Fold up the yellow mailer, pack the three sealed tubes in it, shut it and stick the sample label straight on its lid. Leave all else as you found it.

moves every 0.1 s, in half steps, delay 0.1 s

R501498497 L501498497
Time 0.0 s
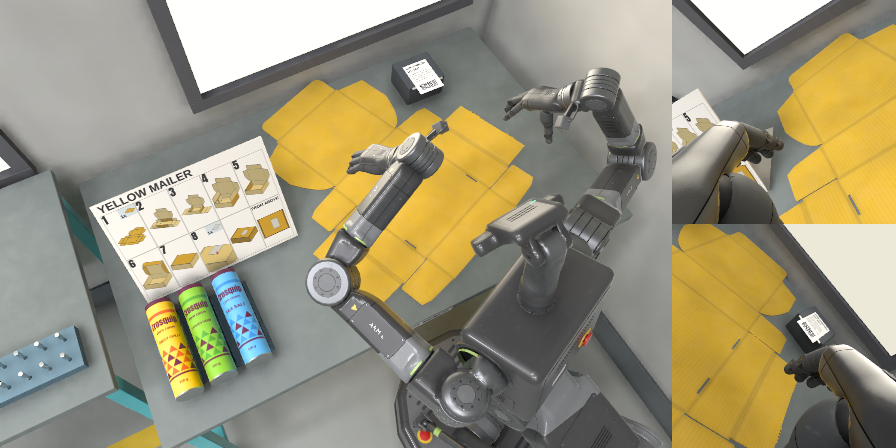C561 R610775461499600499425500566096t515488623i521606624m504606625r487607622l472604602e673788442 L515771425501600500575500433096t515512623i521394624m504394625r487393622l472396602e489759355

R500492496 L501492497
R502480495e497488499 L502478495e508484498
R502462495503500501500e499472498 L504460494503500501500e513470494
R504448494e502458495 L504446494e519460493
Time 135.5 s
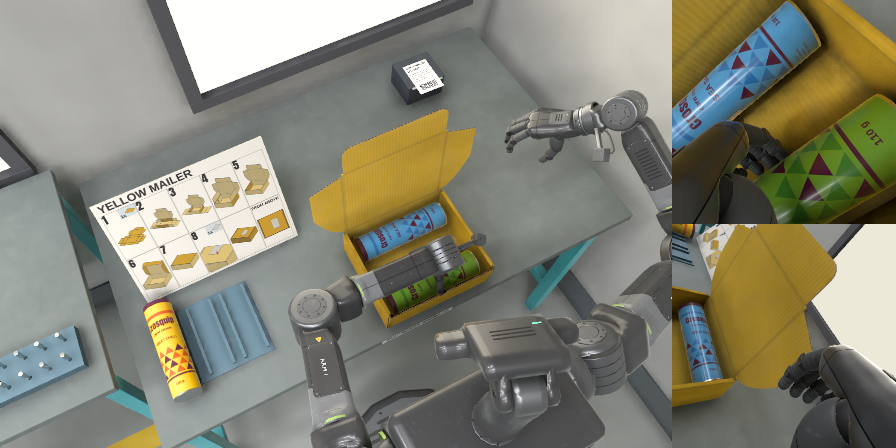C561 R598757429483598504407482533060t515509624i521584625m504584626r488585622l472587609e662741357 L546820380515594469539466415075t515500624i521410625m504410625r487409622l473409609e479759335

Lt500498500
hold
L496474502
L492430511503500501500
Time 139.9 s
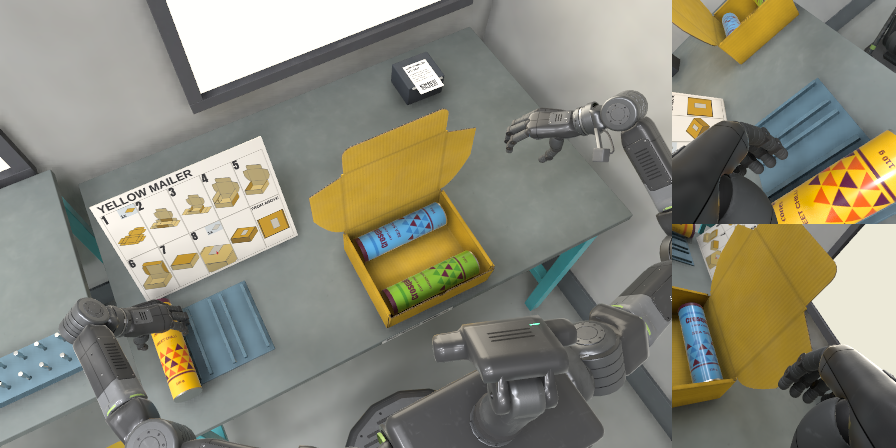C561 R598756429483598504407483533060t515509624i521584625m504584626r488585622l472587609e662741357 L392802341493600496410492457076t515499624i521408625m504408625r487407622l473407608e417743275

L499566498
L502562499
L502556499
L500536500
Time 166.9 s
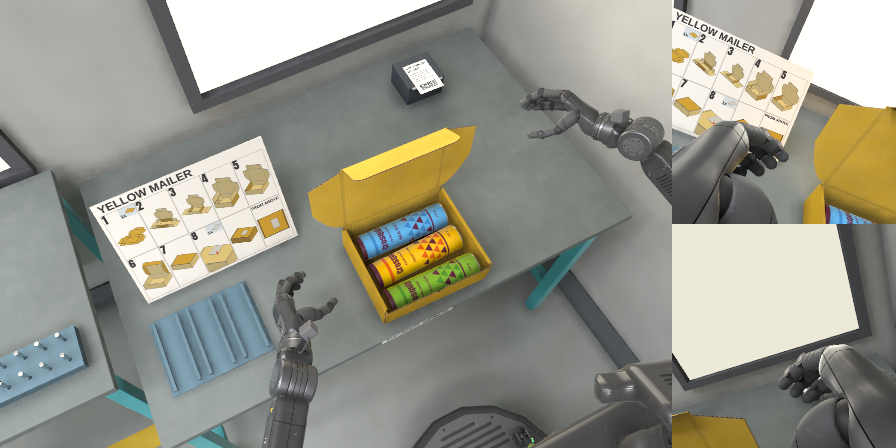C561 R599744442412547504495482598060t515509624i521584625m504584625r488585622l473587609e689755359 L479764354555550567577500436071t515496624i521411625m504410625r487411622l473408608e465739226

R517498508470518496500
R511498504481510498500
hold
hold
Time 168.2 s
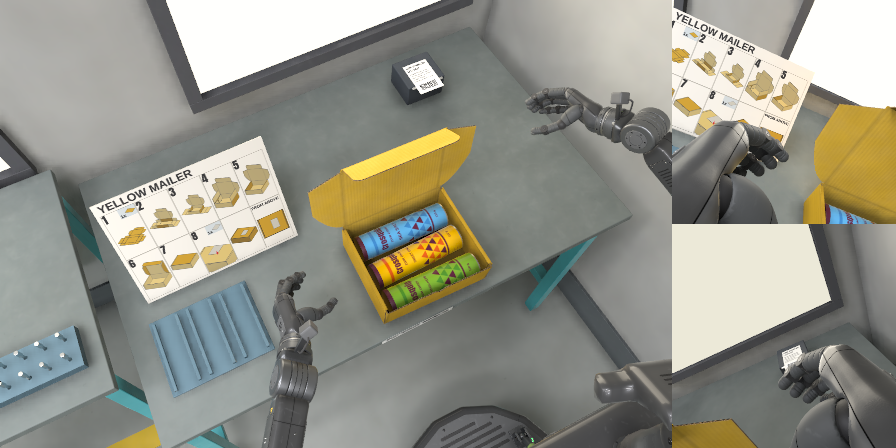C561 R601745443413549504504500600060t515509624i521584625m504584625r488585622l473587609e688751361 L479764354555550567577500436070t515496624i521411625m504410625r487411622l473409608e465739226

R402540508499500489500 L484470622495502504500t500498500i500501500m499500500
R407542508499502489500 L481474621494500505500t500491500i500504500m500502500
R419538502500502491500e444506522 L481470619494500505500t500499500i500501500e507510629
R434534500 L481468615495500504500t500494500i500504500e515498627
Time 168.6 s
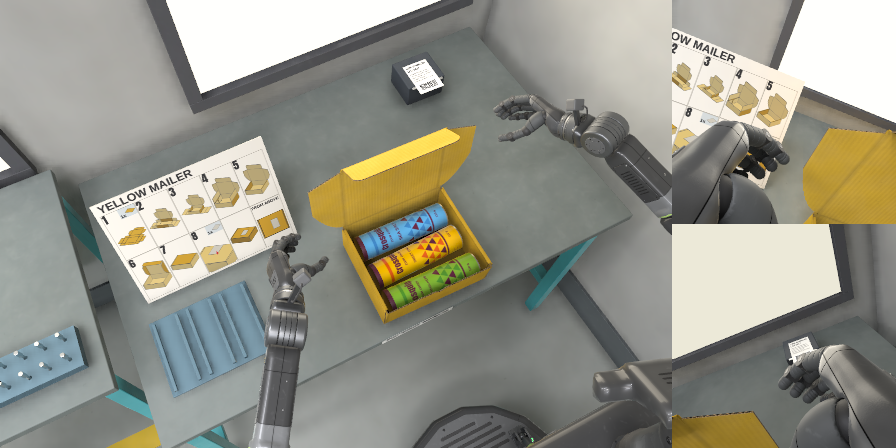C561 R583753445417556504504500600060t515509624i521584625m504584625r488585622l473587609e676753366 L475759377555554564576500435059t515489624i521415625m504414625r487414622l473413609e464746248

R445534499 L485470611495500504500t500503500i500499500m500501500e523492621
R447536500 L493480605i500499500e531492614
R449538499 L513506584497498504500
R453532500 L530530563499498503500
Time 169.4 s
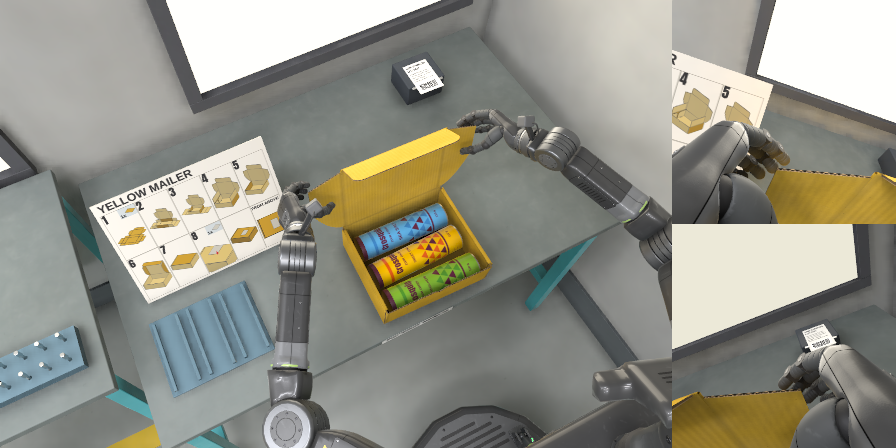C561 R566764445418556504505500600060t515509624i521584625m504584625r488585622l473587609e663758369 L481764409554557562576499435060t515491624i521416625m504415625r487414622l473413609e474749284

R501498497
hold
hold
hold
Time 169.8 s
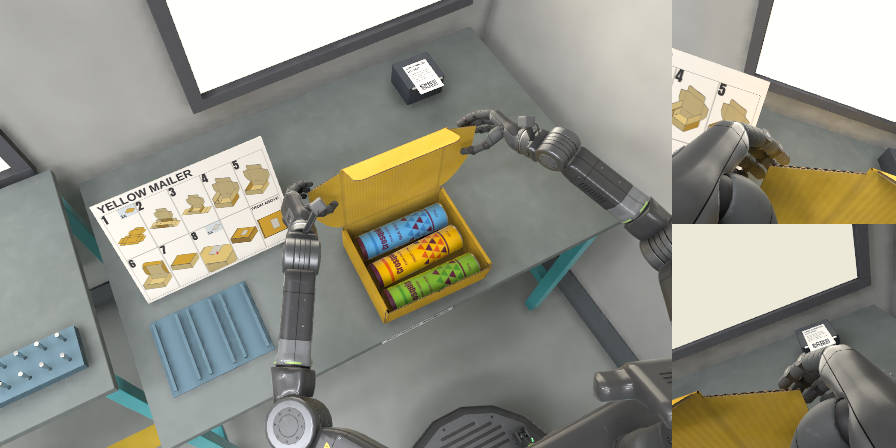C561 R566764445418556504505500600060t515509624i521584625m504584625r488585622l473587609e663758369 L481764409553557562576500435060t515491624i521416625m504415625r487414622l473413609e474749284

hold
L501496497
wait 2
Rt500505500i500495500m500495500r500495500l500496500 Lt500495500i500505500m500505500r500505500l500504500
hold
Rt500505500i500495500m500495500r500495500l500496500 Lt500495500i500505500m500505500r500505500l500504500
Rt500504500i500495500m500495500r500495500l500497500 Lt500496500i500505500m500505500r500505500l500504500
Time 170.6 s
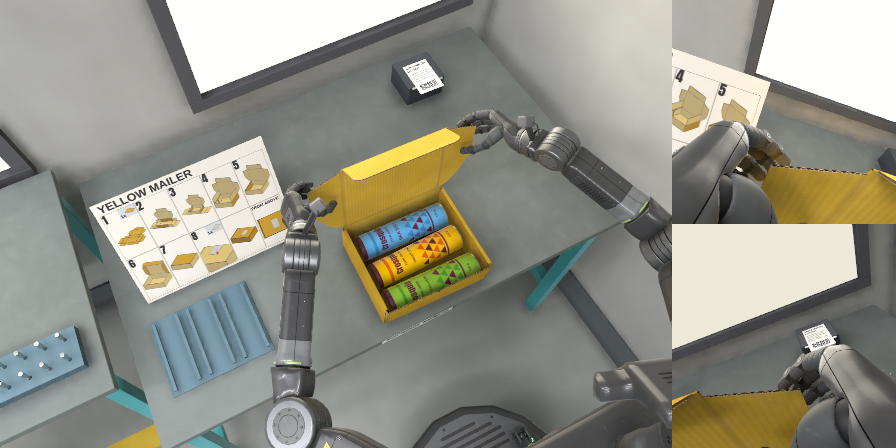C561 R566764445418556504505500600053t515512624i521581625m504581625r488582622l473584610e662758369 L481764409553557562576500435053t515488624i521419625m504419625r487418622l473417609e474749284

Rt500504500i500495500m500495500r500495500l500497500 Lt500496500i500505500m500505500r500505500l500504500
Rt500504500i500495500m500495500r500495500l500497500 Lt500496500i500505500m500505500r500505500l500504500
Rt500504500i500495500m500495500r500495500l500497500 Lt500496500i500505500m500505500r500506500l500504500
Rt500504500i500495500m500495500r500495500l500497500 Lt500496500i500505500m500504500r500506500l500504500
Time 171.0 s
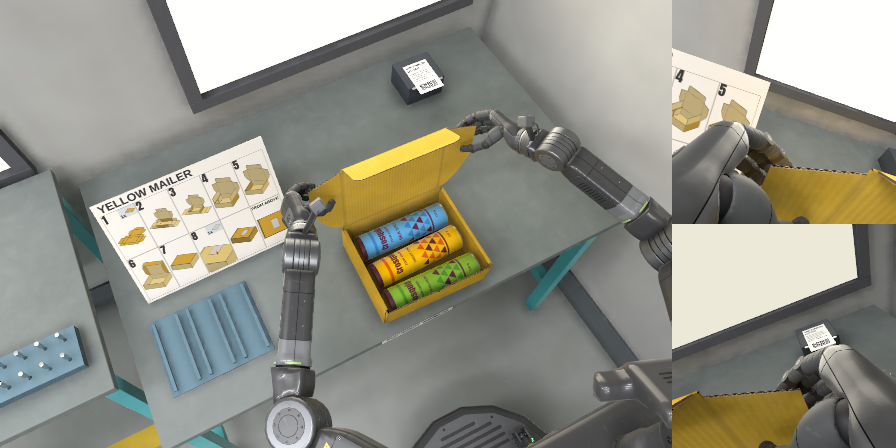C561 R566764445418556504505500600043t515517624i521575625m504575625r488576622l473580610e662758369 L481764409553557562576500435043t515483624i521425625m504425625r488424622l473421609e474749284

Rt500504500i500495500m500495500r500495500l500497500 Lt500496500i500505500m500504500r500506500l500504500
Rt500504500i500495500m500495500r500495500l500497500 Lt500496500i500505500m500504500r500506500l500504500
Rt500504500i500495500m500495500r500495500l500497500 Lt500496500i500505500m500504500r500506500l500504500
Rt500504500i500495500m500495500r500495500l500497500 Lt500496500i500505500m500504500r500506500l500504500
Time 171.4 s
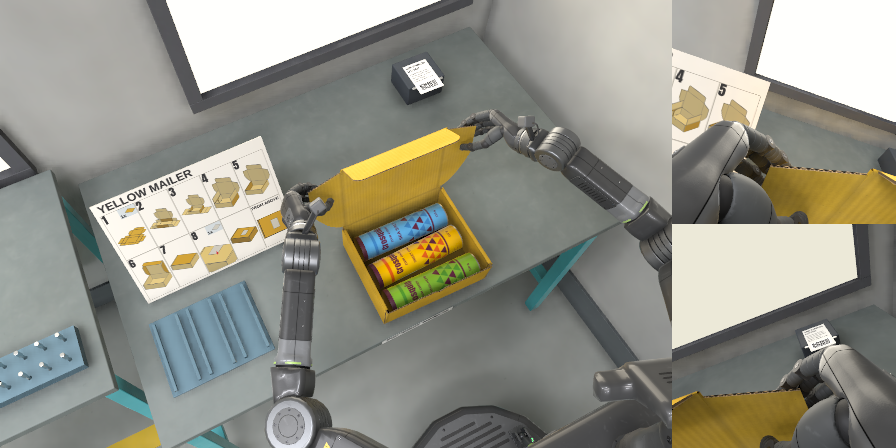C561 R566764445418556504505500600031t515522624i521568626m504568625r488569622l473576610e662758369 L481764409553557562576500435032t515478624i521432626m504431625r488432622l473427609e474749284

Rt500504500i500495500m500495500r500495500l500497500 Lt499496500i500506500m500504500r500506500l500504500
Rt500504500i500494500m500495500r500495500l500496500 Lt499496500i500506500m500504500r500506500l500505500
Rt500504500i500494500m500495500r500495500 Lt500495500i500506500m500504500r500506500l500505500
Rt500504500i500494500m500495500r500495500l500496500 Lt500495500i500506500m500504500r500506499l500505500
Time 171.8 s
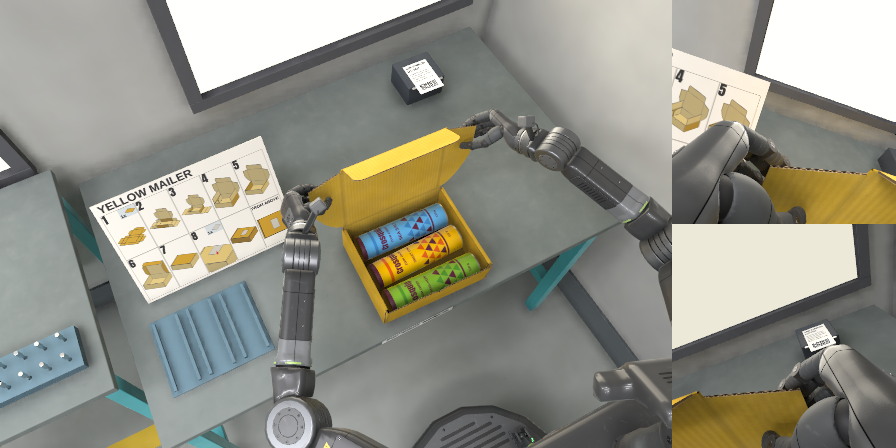C561 R566764445418556504505500600020t515526624i521562626m504562626r488563622l473572610e662758369 L481764409553557562576500435021t515473624i521439626m504435625r487439622l473432609e474749284

Rt499504500i500494500m500495500r500495500l500495500 Lt500495500i500506500m500504500r500507499l500506500
Rt499504500i500494500m500494500r500495500 Lt500495500i500506500m500505500r500501499l500506500
Rt500504500i500494500m500494500r500495500l500495500 Lt500495500i500506500m500505500l500506500
Rt500504500i500495499m500494499r500494500l500495500 Lt500500499i500505500m500505500l500506500
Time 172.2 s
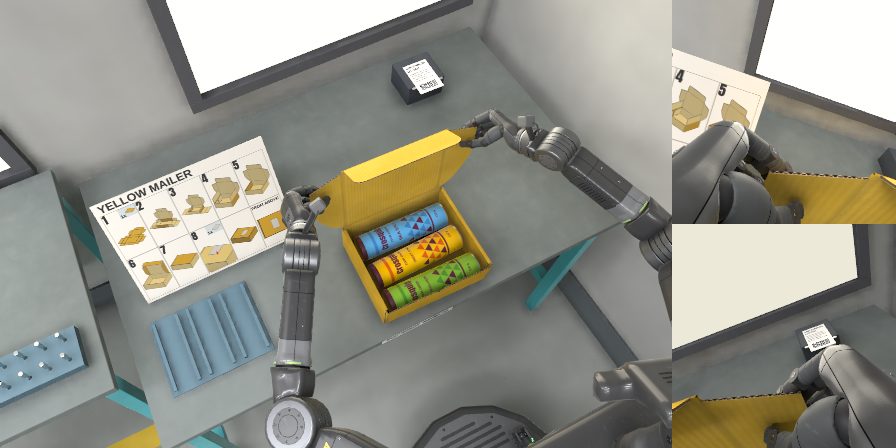C561 R566764445418556504505500600009t515531624i521555626m504556626r488557622l473567610e662758369 L481764409553557562576500435010t515468625i521446626m504441625r487443622l473439610e474749284

Rt500505500r500500499l500494500 Lm500505500l500506500
Rt500505499i500496499m500499499r500498499l500493500 Lt500502500m500505500l500505500
Rt502518494i499491497m500496498r500496498l500489500 Lm500505500
Rt504528487i498485493m501493496l500488500 Lt501493499i499506498m500500499l500506500
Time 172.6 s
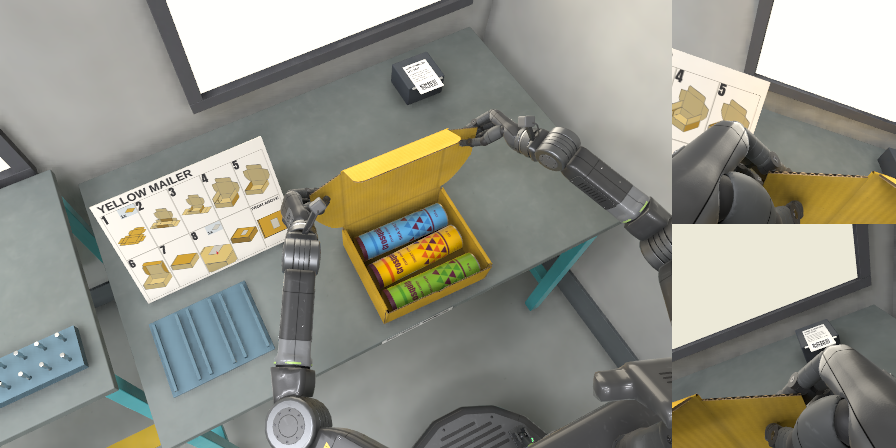C561 R566764445418556504505500600003t515533625i521550625m504552625r488557622l473561610e663758369 L481764409553557562576500435007t515469624i521449626m504446625r487442621l472446610e474749284

Rt504531485i498484492m501491495r501494498 Lt502480494i499513495m500502498r500502500
Rt504532485i497484492m501490495l501495499 Lt503476491i498514494m500503497r500502499
Rr501495498l502497499
Rl503497499 Lt503476491i498513494m500504499r500502499
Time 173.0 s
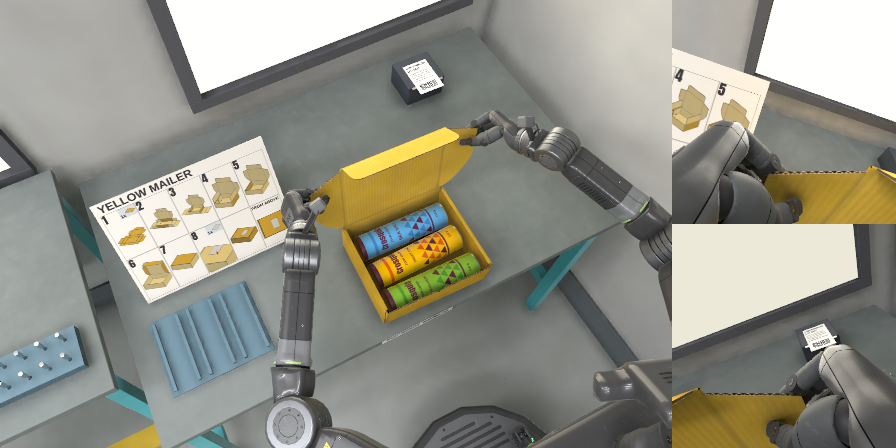C561 R566764445418557504504500600000t515536624i522547624m505550624r488554621l471551610e662758369 L481764409554557562576499435000t515466624i521453625m504449624r487444621l472451610e474749284

Rl504498499 Lt503476491i502515494m500504499r500501500l501501499
Lt503476490
Lt503475490m500504498
Lt503473489i498515493m500504498r500501500
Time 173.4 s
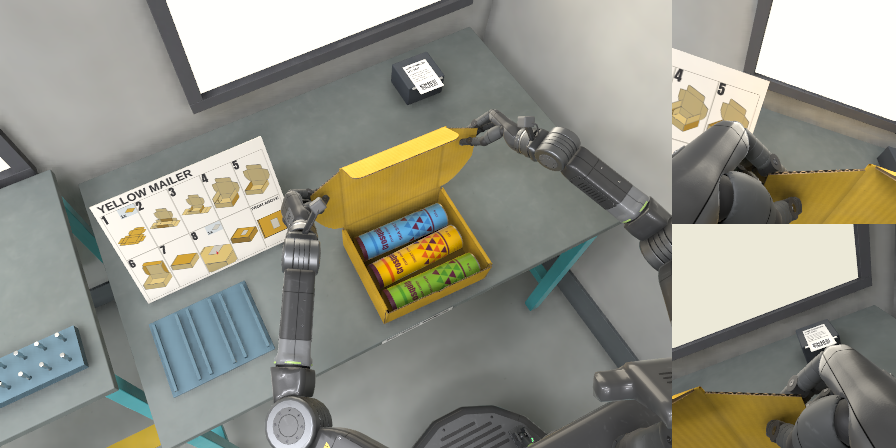C561 R566764445418557504504500600000t515536624i522547625m506550624r488553621l472551610e662758369 L481764409554557562576499435000t515465624i521453625m504450624r487445620l472452609e474749284

R503496492500510500500 L504498494501490502500t504471487i498516492m500505497
R503496479500524500500 L513498485501476502500t504468485i498518491m501506497r501502500
R504496470498536501500r500497499l504499499 L522498476500464500500
R502496466498542501500 L526496475502458499500t504469485
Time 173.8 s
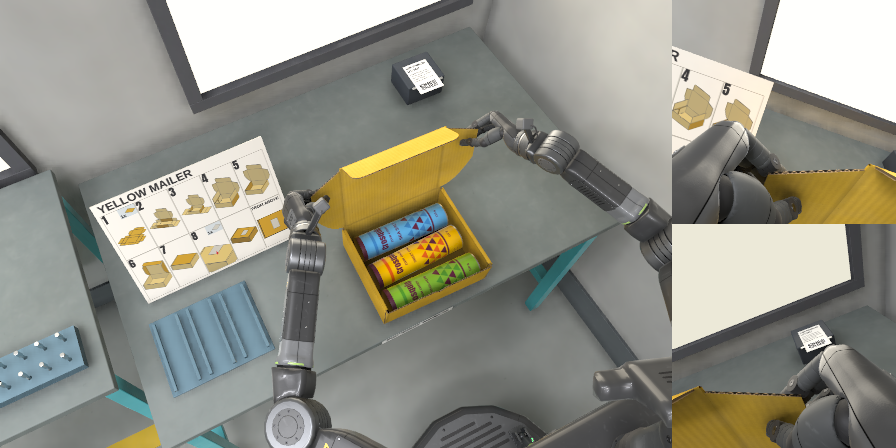C561 R567764443419557512514499599000t515536624i522547625m506550625r488553621l472551610e663760368 L482764408547558567582500443000t515465624i521453625m504450624r488446621l472451609e473750282

R497498460499542503500 L533496476502458499500r500503499
R490500450501542502500i497484492r501495498l505498498 L545496474503458501500e516518519
R480500439501540502500 L562498473502460499500e521516530
R468502427498538501500 L580500474502462499500t504471487m500507496l502501500e531518543
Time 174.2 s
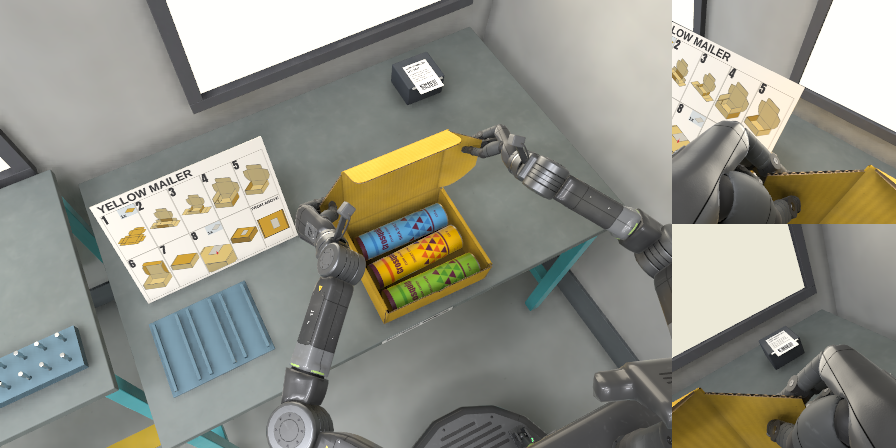C561 R567764438424557532538499592000t515537624i522548625m506550625r488554622l472552610e661763367 L485763403529558576594500465000t515464623i521452625m505449624r488446621l471451609e475753283

R463508420500534504500t503528486i497480490m499490495r500497499l503503500 L588506470504468498500e536526545
R466516417503526505500t503528487m499492496l498503501 L586514467506474499500i497521489e534528535
R481528416507516510500 L575528456513484499500i497520490e520538510
R499544417512504516500i498479490m501495497r500499500l497502500e516550473 L562542444521494497500e504548476
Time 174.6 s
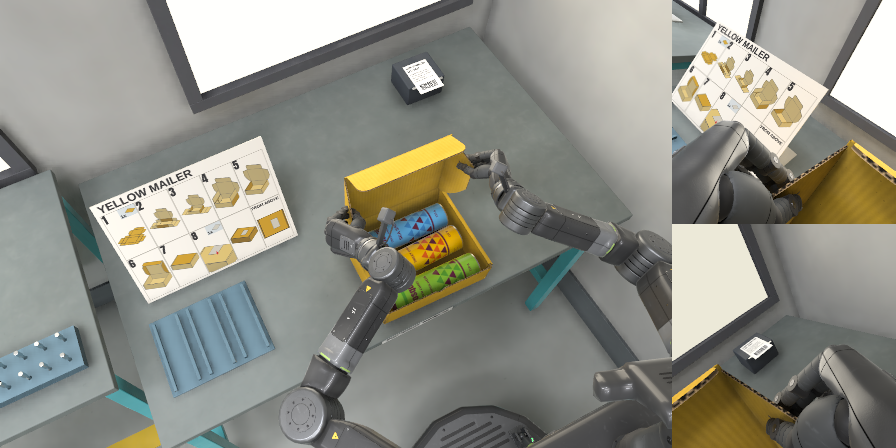C561 R564765424434554553562499578000t517538623i521552626m503549624r488550620l474553609e651770365 L498765396507555584600501492000t517463623i522448626m505450623r488449620l473452609e480759290

R509558421515496522500t501527487m501493496l499500500e544558462 L552554436527504496500e494558450
R513568423515492524500e554558455 L547562436529508495500t500474488i496524489m500508496e497564437
R514576430514492525500t501525488m501490495r500499500e553558449 L543572440527508496500e509580430
R513582434513492523500t503527486i498477489m502490495e552560441 L538578445526508494500e522592424
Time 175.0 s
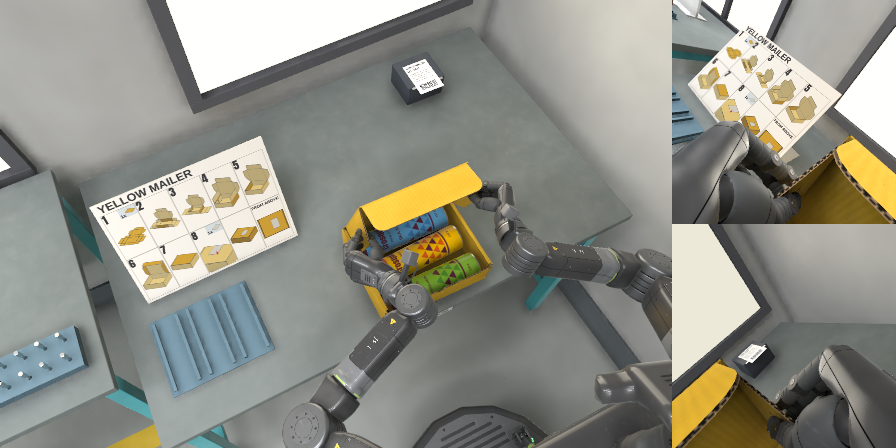C561 R567772412430539560565498576000t516539623i521554627m503552625r488549620l473553609e658778359 L504772384504539592600502495000t517461623i523446627m505448625r488449620l473452609e480767282

R511588444513492523500e545570426 L533584452526508494500t502476489m501511494e534596416
R509590454515492522500r500497498l500499500e537576410 L528588461527508496500e543592416
R505578464510492517500e529562420 L524574471521508497500e539568433
R501550478 L516546486509508496500i496525488m500513492r500501500e521534459
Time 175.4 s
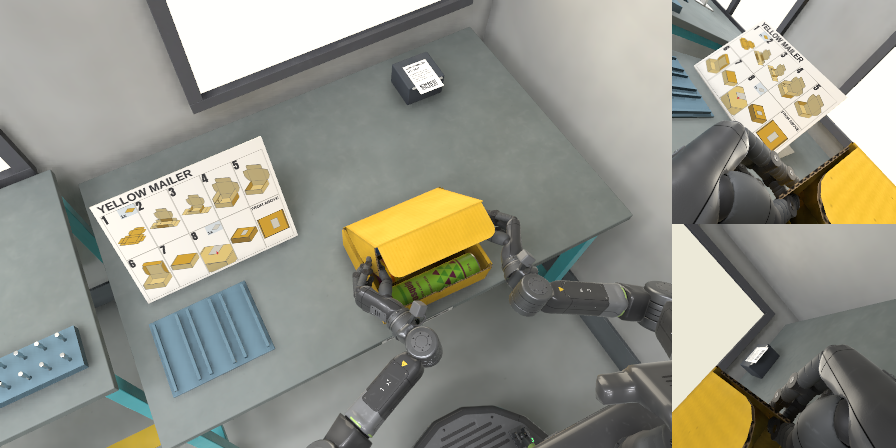C561 R572786402425519564565498576000t516538623i522554626m504554626r488551621l473553609e667792345 L509785374505519598600502495001t514462623i522446627m505446626r488449620l473452609e486786266

L510518498e502508486
R494514496 Le495496494
Ri497478491m501487494l500499500
Lt505475489i496526488m499514492
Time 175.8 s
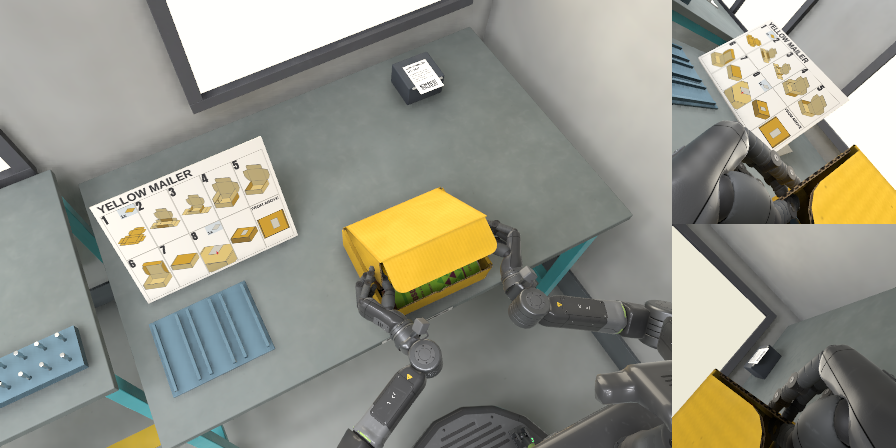C561 R573790400425513565565498576001t515538623i522554626m504554626r487551621l473552609e668796340 L510790372504513599600501496001t514462623i523446627m506446626r488449620l473452609e489791262

Rt503522491i498483493m501490495r501497499 Lt504481493i497520492m499511494
Rt501508497i500495498m500497498r500499500 Lt501493498i499507498m499504498
Rt500499500i500501500m500501500r500501500l500501500 Lt499500500i501499500m499500500r500499500
Rt498499500i498501500r500502500l500503500 Lt500501500i503498501m500498500r500498500l500498500
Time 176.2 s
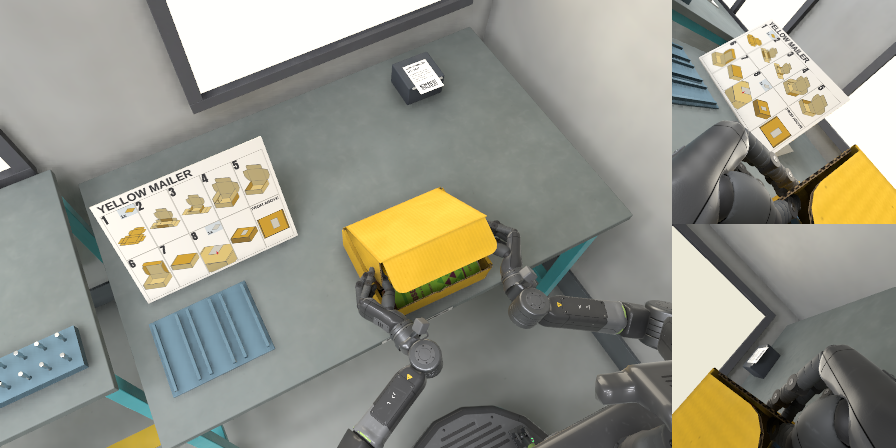C561 R573791400425513565565499576001t517538623i525554627m504554626r487551621l472551609e668796339 L510790372504513599600501496002t515463623i520446626m507446625r488449620l473452609e489791262

Rt499498500i499501500m500502500r500502500l500504500 Lt500501500i501497500m500498500r500498500l500497500
Rt499498500i500501500m500502500r500502500l500504500 Lt500502500m500498500r500497500l500496500
Rt499494500i500507500m500507500r500507500l500506500 Lt500506500i500495499m500494500r500493500l499494500
Rt499487501i499509497m500514499r500513500l499513500 Lt500513501i499487499m500487500r500488501l499482501
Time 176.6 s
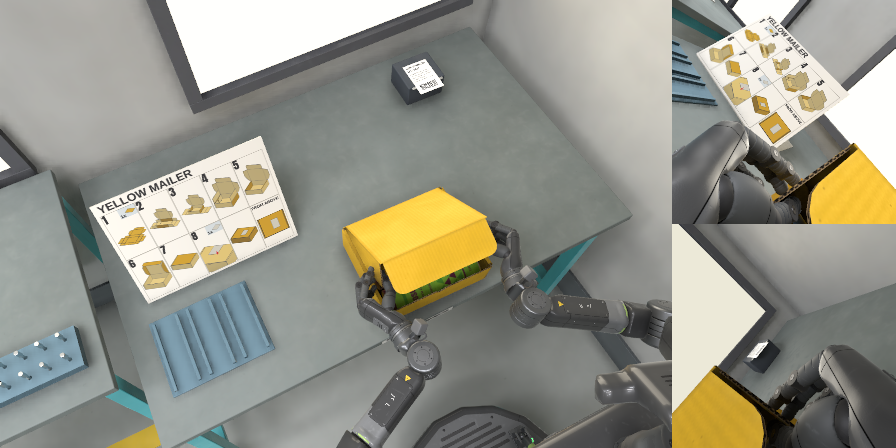C561 R572792400423515563563500577007t516535623i523558627m504557627r487553621l472555609e669796340 L511791372507515599600500493008t514465623i523442627m507442626r488446621l473450609e489790261

R497500499500498500500t500483501i499519496m500522499r499519501l499515501 Lt500517501i499482498m498480500r500484501l498478501
Rt500481501i498518497m500514498r500519500l500519501 Lt500519500i498481497m498483499r500482501l500476500
Rt500488501i499513500m500510499r501514500l501514500 Lt501512500i499489499m498490499r500486500
Rt500495500i499504501m500503500r501508500l501511499 Lt501505500i499496500r500491500l501491499
